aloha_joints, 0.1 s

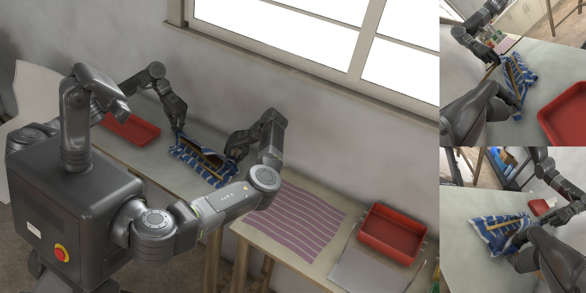R joints 91 19 -77 46 115 -86 -92, 614 -97 819, 9 5 -99, -43 90 1, 3, tips 17 43 122, 26 62 127, 8 60 127, -10 42 56, -22 41 51. L joints 79 25 -43 48 92 -96 -79, 618 192 820, 0 -9 -100, 11 99 -9, 0, tips 12 -47 124, 25 -48 125, 7 -57 129, -10 -43 56, -22 -42 51. Torso joints 180. Base. Camera -319 -608 1757, 65 41 -64, 58 -81 7
[1.371, 0.441, -0.757, 0.842, 1.611, -1.669, -1.377, 0.00, 0.012, -0.047, 0.124, 0.025, -0.048, 0.125, 0.007, -0.057, 0.129, -0.010, -0.043, 0.056, -0.022, -0.042, 0.051, 1.596, 0.331, -1.351, 0.807, 2.006, -1.499, -1.605, 0.03, 0.017, 0.043, 0.122, 0.026, 0.062, 0.127, 0.008, 0.060, 0.127, -0.010, 0.042, 0.056, -0.022, 0.041, 0.051, 0.180, 0.000, 0.000, 0.000]

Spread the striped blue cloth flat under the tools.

[1.369, 0.455, -0.758, 0.843, 1.602, -1.673, -1.380, 0.00, 0.021, -0.084, 0.100, 0.017, -0.029, 0.114, 0.003, -0.029, 0.111, -0.010, -0.043, 0.056, -0.022, -0.042, 0.051, 1.599, 0.337, -1.352, 0.795, 2.000, -1.510, -1.619, 0.00, 0.020, 0.075, 0.102, 0.020, 0.036, 0.115, 0.004, 0.036, 0.114, -0.010, 0.042, 0.056, -0.021, 0.041, 0.051, 0.180, 0.000, 0.000, 0.000]
